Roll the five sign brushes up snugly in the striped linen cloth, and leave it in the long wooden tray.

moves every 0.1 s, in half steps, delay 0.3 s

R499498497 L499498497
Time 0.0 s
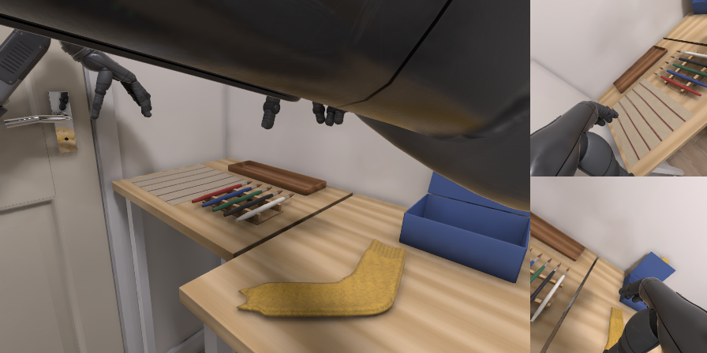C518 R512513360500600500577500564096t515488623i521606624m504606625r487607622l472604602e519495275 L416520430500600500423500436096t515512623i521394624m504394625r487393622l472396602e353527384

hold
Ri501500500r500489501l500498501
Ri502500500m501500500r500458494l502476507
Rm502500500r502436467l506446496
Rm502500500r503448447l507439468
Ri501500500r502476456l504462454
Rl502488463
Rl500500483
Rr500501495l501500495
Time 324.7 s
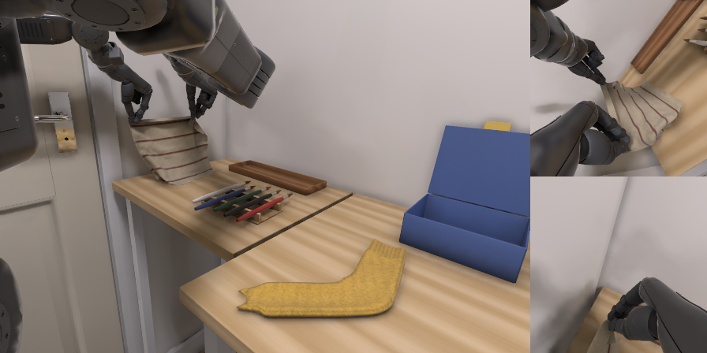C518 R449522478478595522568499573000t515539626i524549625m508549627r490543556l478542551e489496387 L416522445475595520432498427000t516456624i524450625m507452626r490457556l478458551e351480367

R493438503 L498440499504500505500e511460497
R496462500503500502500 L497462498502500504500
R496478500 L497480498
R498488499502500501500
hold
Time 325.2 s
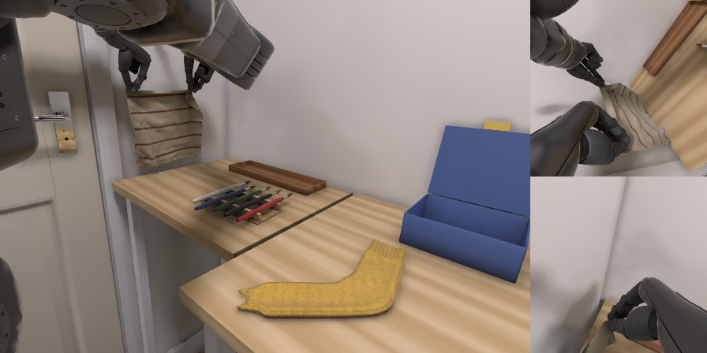C518 R447504480473593526568499573000t515539626i524549625m508549627r490543556l478542551e488488389 L415505446471593524432498427000t516456624i524450625m507452626r490457556l478458551e353466367

hold
hold
hold
hold
hold
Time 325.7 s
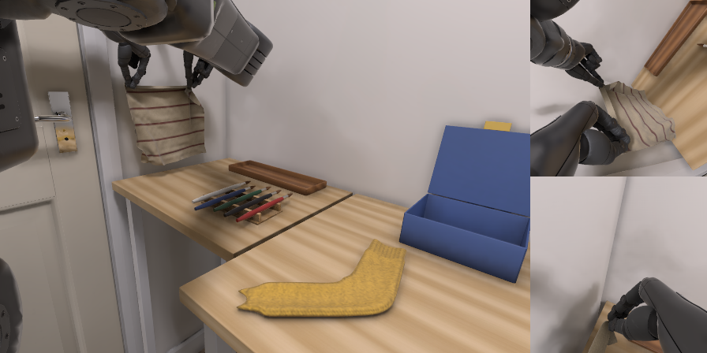C518 R447502480472592527568499574000t515539626i524549625m508549627r490543556l478542551e488487389 L415502446470592524432497427000t516456624i524450625m507452626r490457556l478458551e354465367

hold
hold
hold
hold
hold
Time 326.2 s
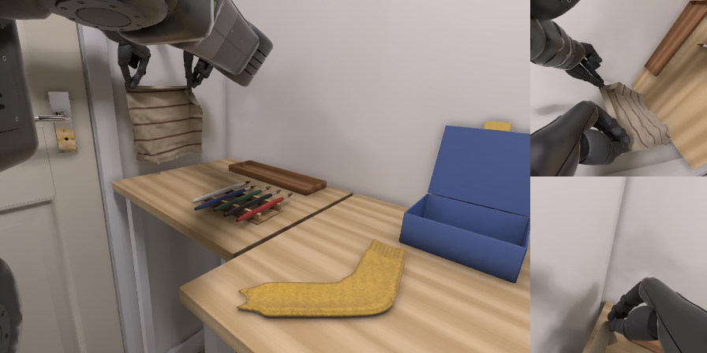C518 R447502480472592527568499574000t515539626i524549625m508549627r490543556l478542551e488487389 L415503446470592524432497427000t516456624i524450625m507452626r490457556l478458551e354465367

hold
hold
hold
hold
hold
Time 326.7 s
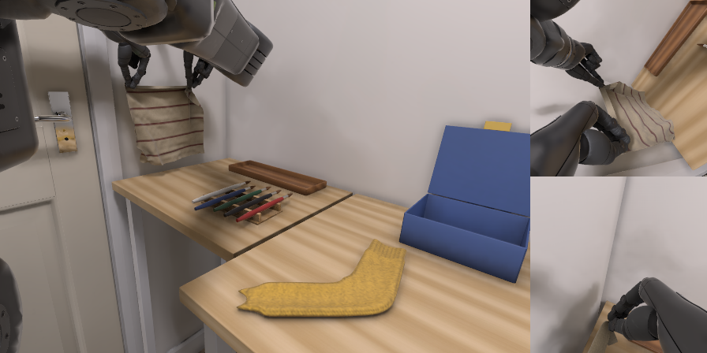C518 R447502480472592527568499574000t515539626i524549625m508549627r490543556l478542551e488487389 L415503446470592524432497427000t516456624i524450625m507452626r490457556l478458551e354465367

hold
hold
hold
hold
hold
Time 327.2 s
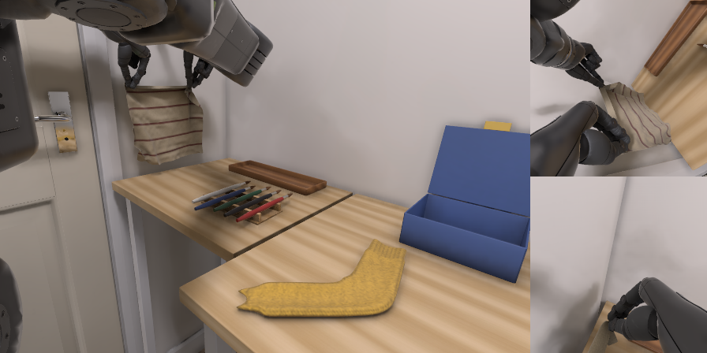C518 R447502480472592527568499574000t515539626i524549625m508549627r490543556l478542551e488487389 L415503446470592524432497427000t516456624i524450625m507452626r490457556l478458551e354465367

hold
hold
hold
hold
hold
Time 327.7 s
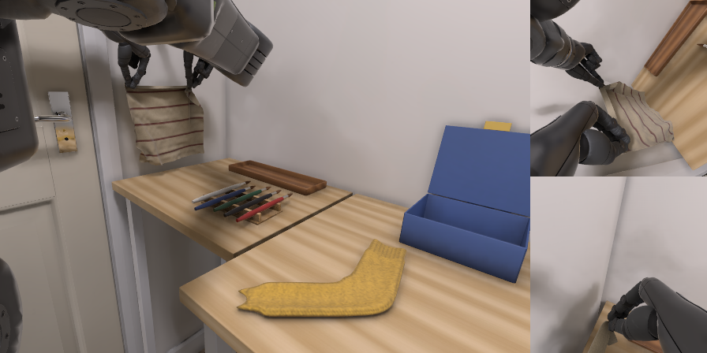C518 R447502480472592527568499574000t515539626i524549625m508549627r490543556l478542551e488487389 L415503446470592524432497427000t516456624i524450625m507452626r490457556l478458551e354465367

hold
hold
hold
hold
hold
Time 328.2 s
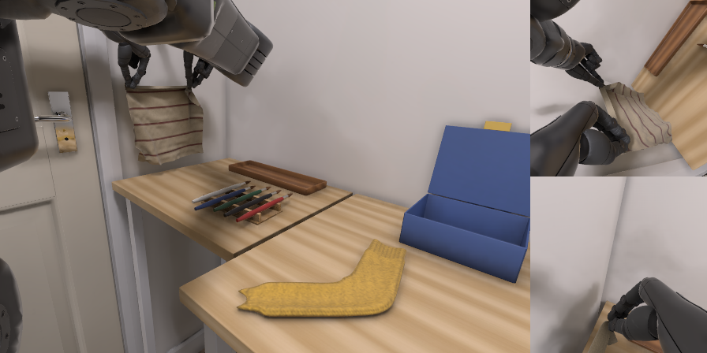C518 R447502480472592527568499574000t515539626i524549625m508549627r490543556l478542551e488487389 L415503446470592524432497427000t516456624i524450625m507452626r490457556l478458551e354465367

hold
hold
hold
hold
hold
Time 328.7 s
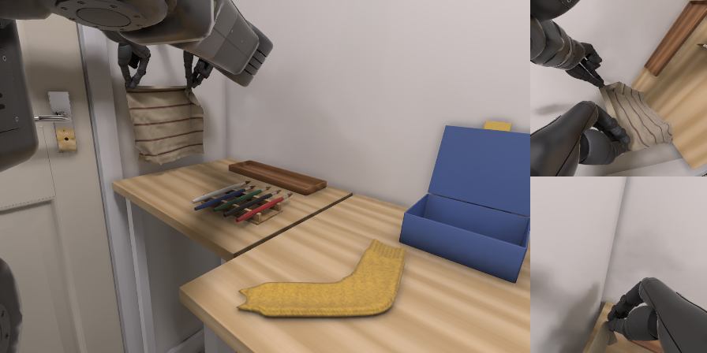C518 R447502480472592527568499574000t515539626i524549625m508549627r490543556l478542551e488487389 L415503446470592524432497427000t516456624i524450625m507452626r490457556l478458551e354465367

hold
hold
hold
hold
hold
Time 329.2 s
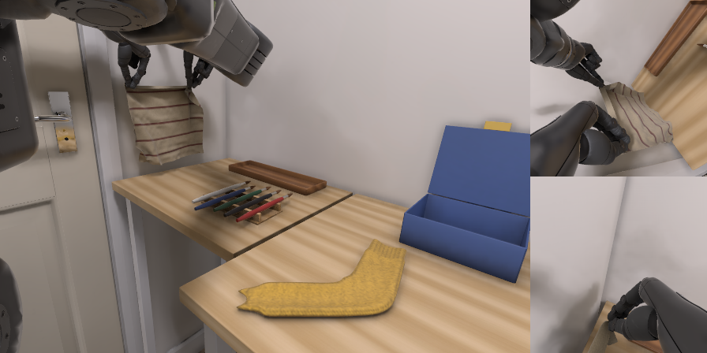C518 R447502480472592527568499574000t515539626i524549625m508549627r490543556l478542551e488487389 L415503446470592524432497427000t516456624i524450625m507452626r490457556l478458551e354465367

R496500500502500501500 L496500500502500501500
R493502503 L492502502503500502500
R487508509504500505500 L486508508505500503500
R483510513506500506500 L482512510504500505500
R484516511507498504500 L482516510504500505500
R489518507506496502500 L487520506504500505500
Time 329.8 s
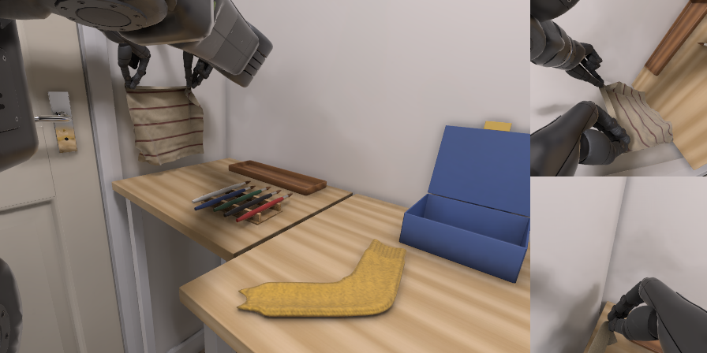C518 R446502480472592527568499574000t515539626i524549625m508549627r490543556l478542551e487487389 L415503447469592525432497427000t516456624i524450625m507452626r490457556l478458551e354465367

R499526497506492499500 L498526496503500502500
R510530488505488496500 L509532486500500500500
R521536478503482492500 L517536477498500496500
R526542474502478489500 L523542472496500495500
R531546470501474487500 L527546468494500494500
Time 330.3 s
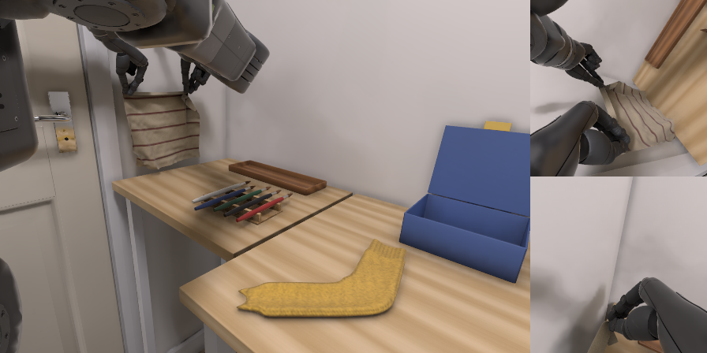C518 R443507483469590530566498575000t515539626i524549625m508549627r490543556l478542551e487491389 L412508449466590528432497427000t516456624i524450625m507452626r490457556l478458551e353468367

R534550465501472484500 L531550463493500493500
R538552462499470483500e565518468 L533552462492500490500
R541554462499468483500 L536554459490498489500
R541554462499468483500 L536554459490498489500e509528501
R539554461499468483500 L536554459490500489500e507528500
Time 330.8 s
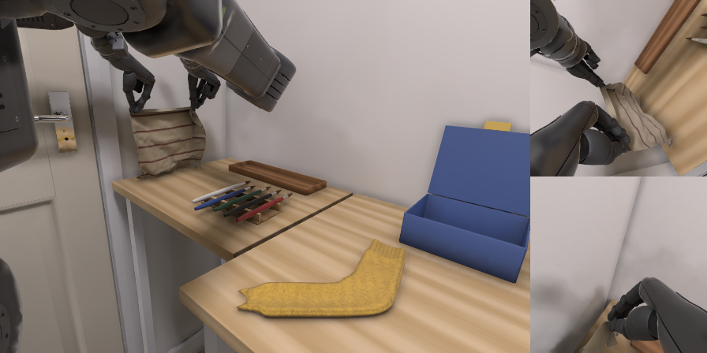C518 R450518477472592526550491586000t515539626i523549625m508549627r490543556l478542551e499498383 L418519443470592525432497427000t516456624i524450625m507452626r490457556l478458551e353474367

R541554462497468482500 L536556459490500489500
R540554463497468482500 L534556460490500489500
R540554463496468481500 L536554461489500488500
R541554462495468482500 L534554460489500488500
R542552463492470483500 L536554459487498487500
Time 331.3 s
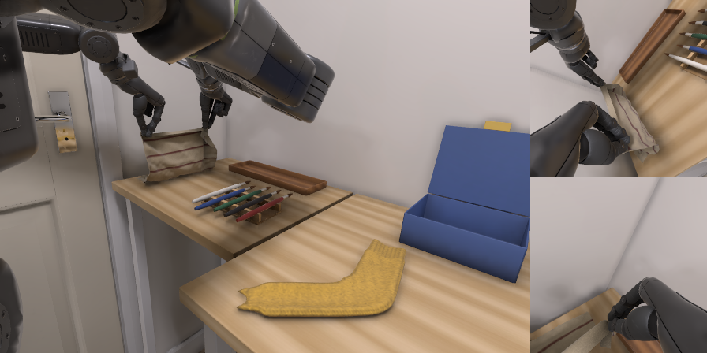C518 R460532468479596519525487596000t515539626i523549625m508549626r490543556l478542551e514502375 L428533434478596517432497427000t516456624i524450625m507452626r490457556l478458551e354481367

R542552463491470485500 L536554459487498487500
R541552465489470484500 L536554459488500485500
R540552463489470484500 L534554460488500485500e516540493
R540552463492472483500 L534554460487500487500e517536492
R538548465491474485500 L532550464489498488500e517534492
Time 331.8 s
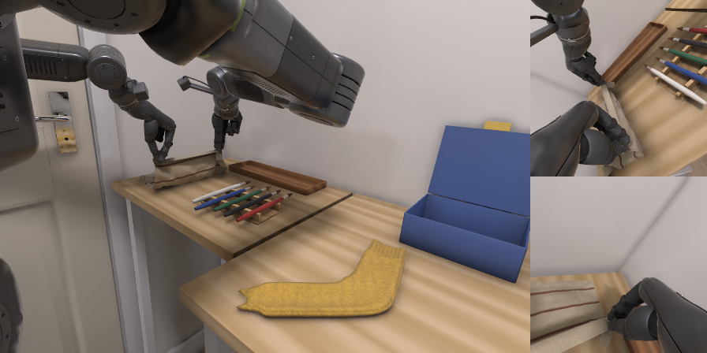C518 R470546459489599509497491600000t516539626i523549625m508548626r490543556l478542551e523502367 L438546424488599508432497427000t516456624i524450625m507452626r490457556l478458551e357491367

R535540470491480487500 L529544466490498489500
R532534475491486487500 L524536470490500489500
R527528477492492490500 L520530472491500492500
R517526477493494493500 L519524477494500491500
R513518482494498494500 L515518484494500494500
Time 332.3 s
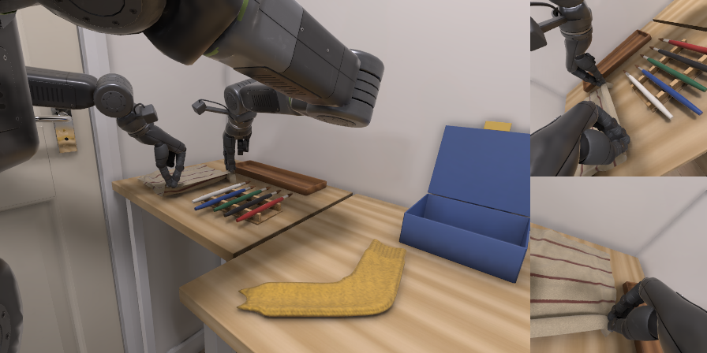C518 R479558450501600499475501597000t516539626i524550625m508547626r490543556l478542551e529502362 L447559416498600498432498427000t516456624i524450626m507452626r490457556l478458551e360500365

R510512488496498495500t499503499i500499500m499502500 L510512488496500495500
Rt499502499i500502500m499504500r500498504l501499503 L504504493
R500500496i500501500r500498506l501498506
Rr500498507l501498506
Rr500499505l500499505
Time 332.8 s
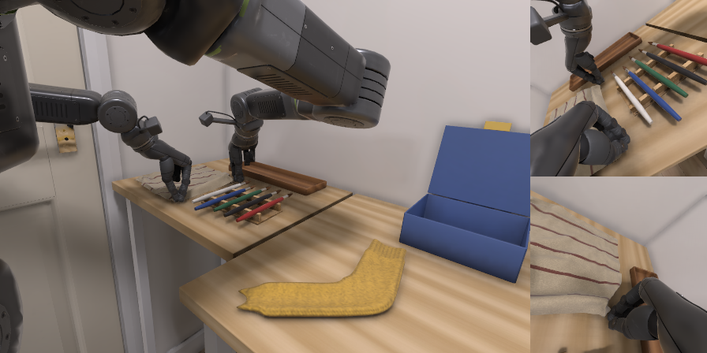C518 R484564446507600494471507595000t516541626i524549625m507547625r490543556l478542551e530502360 L451565411504600492432497427000t516456624i524450626m507452626r490457556l478458551e362505363

Rt500504498r500499503
Rr500500502
Rt500505498i500501500
Rt500506499m500499500
Rr500500499
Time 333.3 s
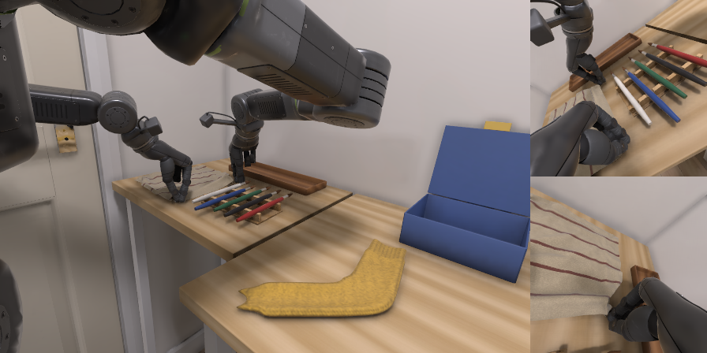C518 R485565446507600494471508595000t515540625i523548625m506550625r490540564l478539558e530502360 L451565411505600492432498427000t516456624i524450626m507452626r490457556l478458551e362505363

Rt500505498i501502500l501500499
Rt500504498m500501500l501500500
Rr500500501
Rm500500499r500500501
Rt500505499m500499500
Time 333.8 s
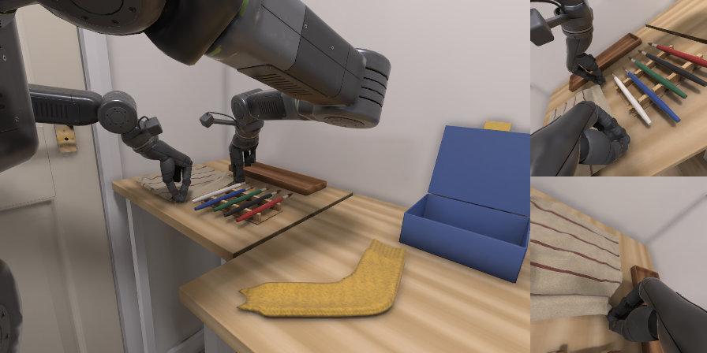C518 R485564446507600494471508595000t515540625i523548625m506549625r490540564l479539558e530502360 L451565411505600492432498427000t516456624i524450626m507452626r490457556l478458551e362505363

Rr500500499l500500499
hold
Rt500504499
Rm500501500
Rr500500501l500500501
Rm500500499
Rm500499500
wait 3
Ri501503501
hold
hold
Ri500501500
hold
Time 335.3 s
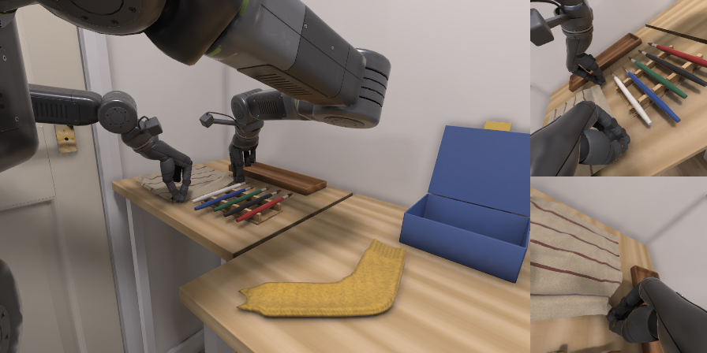C518 R484564446507600494471508595000t514540625i524549625m506550625r490540565l479539559e530502360 L451565411505600492432498427000t516456624i524450626m507452626r490457556l478458551e362505363

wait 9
Ri501502500
hold
hold
Rt500503499
Rm500500499
hold
hold
Rt500504498
Rt500505498m500499500
hold
Rt500505498i500502500r500500499l500500499
Rt500505499
Rr500500498
Rt500506499l501500499
Rt500505498i501502500
hold
Rt500504499
Rr500500501
Rt500505499
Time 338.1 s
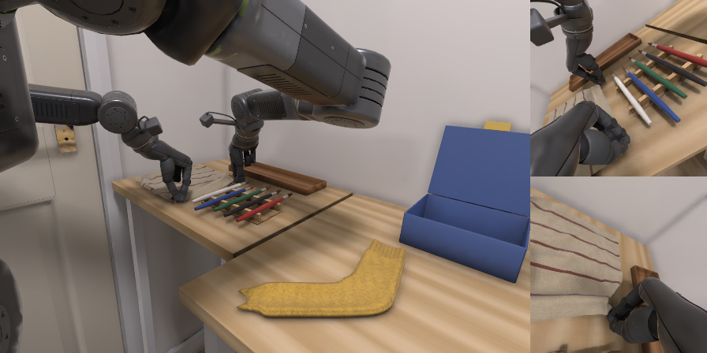C518 R484564446507600494471508595000t514540625i523548625m506550625r490540563l479539557e530502360 L451565411505600492432498427000t516456624i524450626m507452626r490457556l478458551e362505363

Rt500504499
Ri501503501l500500501
hold
Rr500500501
Ri500501500
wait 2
R502494501 L498496496
R506490506i501504501 L496492495501500498500
R506484513502494501500t500501499i501506501m500502500 L494488491502500497500
R501482517504486505500t500496499i501509501m500507500r500500501l500500501 L489486488
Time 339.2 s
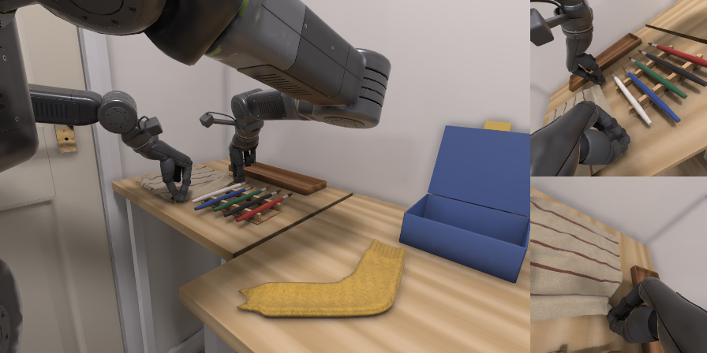C518 R484564446507600494471508595000t514540625i523548625m506550625r490540565l479539558e530502360 L451565411505600492432498427000t516456624i524450626m507452626r490457556l478458551e362505363

R494482520507478507500t500492499i501510500m500510500 L485488483502500497500
R491486522506474509500i500510501r500500501l500500501 L481492481
R491490518505476508500t500495500i500506499 L483496482
R491492514506482506500i500503500 L488498485
Rt501500500i500500499
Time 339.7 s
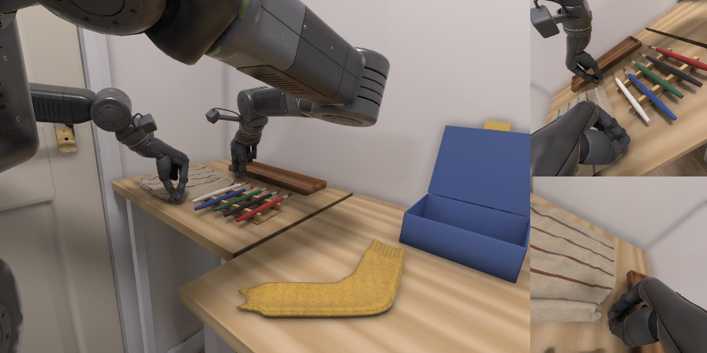C518 R485562449505600497463505593003t514538624i524554626m506556625r490540565l479539559e530502361 L450563409506600493432500427000t516456624i524450626m507452626r490457556l478458551e358505363

hold
hold
R499496497500500500500
hold
R498496499
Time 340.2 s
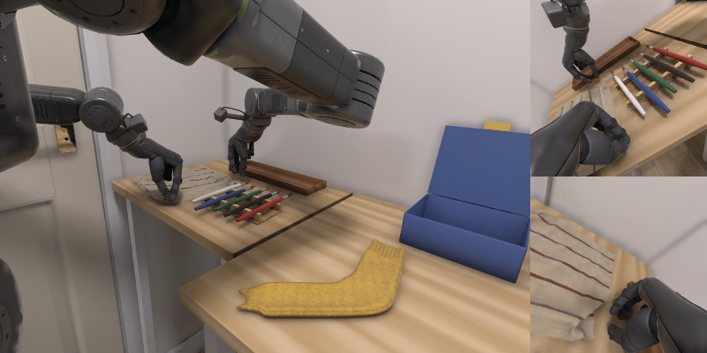C518 R484561453501600501451500587012t515533624i524560625m506560625r490540566l479539559e528502362 L448563406507600494432500427000t516456624i524450626m507452626r490457556l478458551e354506363

R494500494500496500500
R491504485500488500500
R485510474500480500500
R484514469500476500500e507498493
R483518470498478499500
R491520480498486499500
R495518490500494500500
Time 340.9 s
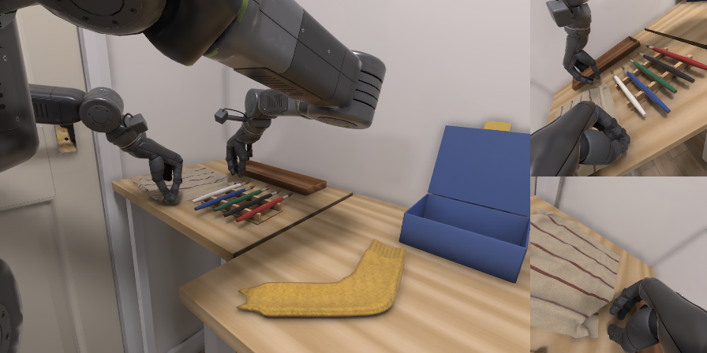C518 R482562451501600500445500584012t515533624i524560625m506560625r490540566l479539559e529503361 L448563407507600494432500427000t516456624i524450626m507452626r490457556l478458551e354506363

R498514496
R501510498
R506510502
R512510507t500505499i500499500m500498499r500500499l500500499 L502500501
R518508513t500509498i499497499m500496499r500500497l500500497 L502502504
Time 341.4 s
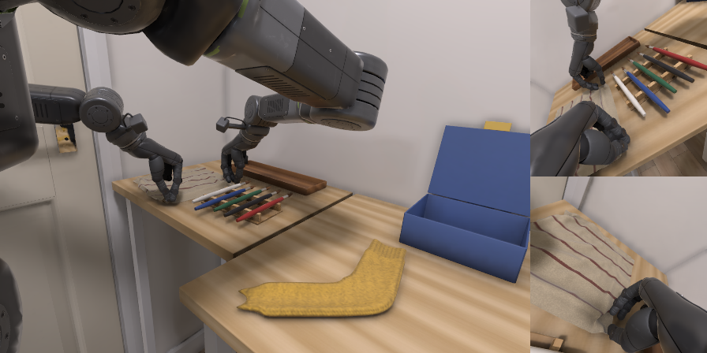C518 R480566447501600501437500577012t515533624i524559625m506560625r490540566l479539559e529503360 L448563406507600494432500427000t516456624i524450626m507452626r490457556l478458551e354506363

R523508517l501500497 L504502505
R523508517r500500497 L505500508
R523506517t499500500i500501501r500500497l501501498 L506498509
R523506517t499497501m500501500l500500498 L510498511
R521506516t498496502i501502502m500501501r500501498l500501498 L511500512
